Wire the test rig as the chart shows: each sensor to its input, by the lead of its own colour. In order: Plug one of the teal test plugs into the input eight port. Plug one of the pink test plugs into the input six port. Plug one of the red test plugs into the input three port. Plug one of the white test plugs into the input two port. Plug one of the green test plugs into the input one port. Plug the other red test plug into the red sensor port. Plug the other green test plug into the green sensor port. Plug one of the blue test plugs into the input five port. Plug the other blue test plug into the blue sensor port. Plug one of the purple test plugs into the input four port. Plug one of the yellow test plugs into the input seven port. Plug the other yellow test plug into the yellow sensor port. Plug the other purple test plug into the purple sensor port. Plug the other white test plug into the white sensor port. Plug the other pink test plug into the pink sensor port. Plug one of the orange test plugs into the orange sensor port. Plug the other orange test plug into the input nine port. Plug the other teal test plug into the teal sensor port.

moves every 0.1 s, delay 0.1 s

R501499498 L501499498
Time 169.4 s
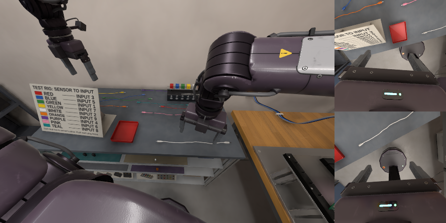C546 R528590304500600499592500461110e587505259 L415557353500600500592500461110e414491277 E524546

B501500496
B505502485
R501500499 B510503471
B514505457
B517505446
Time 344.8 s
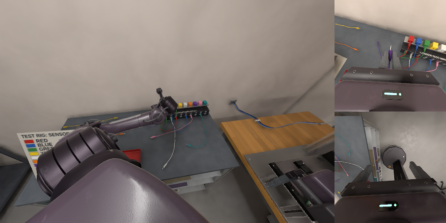C545 R575589252500600500525500403110e604507184 L486627380467573560591508540010e420598312 E542545

L547523497493505499500
L545524498493505498500
L543526501493505498500
L540528503494505498500
L536532507495505496500
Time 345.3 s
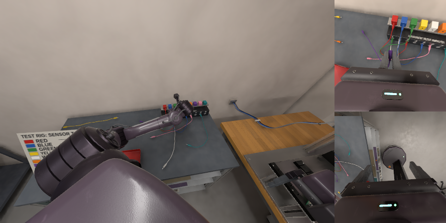C545 R575589252500600500525500403110e604507184 L510641380473581552595512530010e441609314 E542545

L531536511496505495500
L527539514497505494500
L525539516498504494500
L523540518498504493500
L521540519498505493500
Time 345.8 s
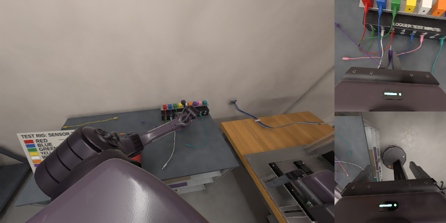C545 R575589252500600500525500403110e604507184 L525662388485586548597505522010e459616309 E542545

L516538523497504493500
L511535528496503495500
L505525529495502497500
L499515527494501499500
L496507520495501500500
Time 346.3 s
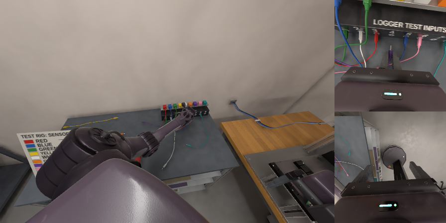C545 R575589252500600500525500403110e604507184 L531680402494591542599499517010e476613310 E542545

L497503511497501500500
L498500504
hold
hold
L499499499
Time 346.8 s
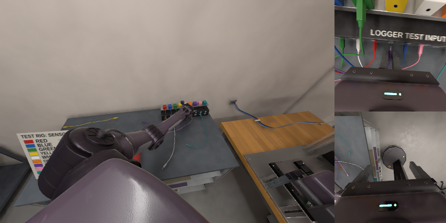C545 R575589252500600500525500403110e604507183 L531682407494592538599500516010e482607315 E542545

hold
hold
L498500499
L498501499
L498500500
L498498501
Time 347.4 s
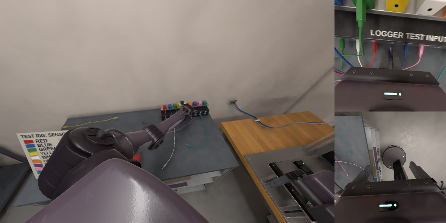C545 R575589252500600500525500403110e604507183 L530683407494592538599500516010e482607315 E542545

L498498501
L498499501
L499499502
L499498502
L499498502
